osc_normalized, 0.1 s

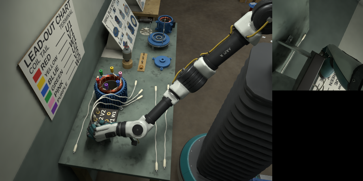R 418 -687 116, -28 -94 -18, 96 -29 1, 0, tips 17 35 106, 19 54 109, 7 45 63, -10 43 56, -22 42 51. Base. Camera 752 -300 911, -58 -28 -77, -44 90 0

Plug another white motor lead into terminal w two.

[0.000, 0.000, 0.000, 0.000, 0.000, 0.000, 1.00, 0.002, 0.018, -0.012, 0.000, -0.007, -0.012, 0.000, 0.000, 0.000, 0.000, 0.000, 0.000, 0.000, 0.000, 0.000, 0.000, 0.000, 0.000]
